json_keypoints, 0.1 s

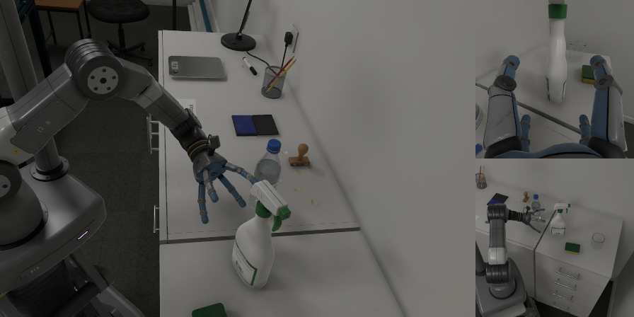R 370 315 120, 90 -35 -25, -42 -60 -68, 126, tips 0 -72 123, 73 0 123, 0 73 123, -73 0 123. Camera 635 -148 723, -37 65 -66, 81 58 12
{"arm": {"points": [262.1, 356.7, 150.4, 401.2, 358.3, 169.9, 339.5, 271.0, 70.4], "thumb": [0.0, -72.3, 123.2], "index": [72.6, 0.0, 123.1], "middle": [0.0, 73.2, 123.2], "ring": [-72.9, 0.0, 123.3]}}

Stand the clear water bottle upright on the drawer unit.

{"arm": {"points": [217.4, 375.7, 152.2, 355.7, 390.6, 171.7, 302.5, 297.7, 72.3], "index": [72.8, 0.0, 123.5], "middle": [0.0, 72.8, 123.3], "ring": [-72.8, 0.0, 123.3]}}
